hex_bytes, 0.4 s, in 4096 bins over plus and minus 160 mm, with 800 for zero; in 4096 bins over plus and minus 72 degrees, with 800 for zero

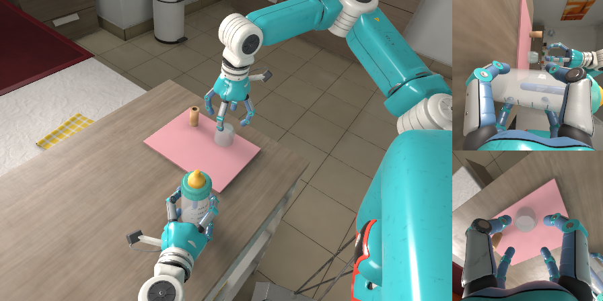R 64 515 593, 0 100 0, -37 0 -93, 71, tips 0 -42 123, 41 0 123, 0 42 123, -42 0 123. L 1 559 355, 18 19 97, -66 -70 26, 76, tips 0 46 123, 45 0 123, 0 -43 123, -43 0 122. Base. Camera 611, 9 73 68, 99 -12 0

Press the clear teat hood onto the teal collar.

7F67BEA338078018516FD80080080080080080080080080080080080080080080080080080083F800800800800800800800800800800800800800800800
